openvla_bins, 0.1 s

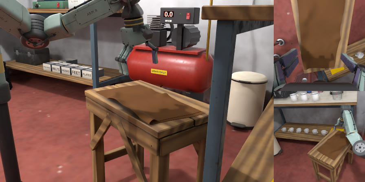R 12 -79 907, 14 91 39, 82 -32 47, 120. Camera 808, 0 -96 -30

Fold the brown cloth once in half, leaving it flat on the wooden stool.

done
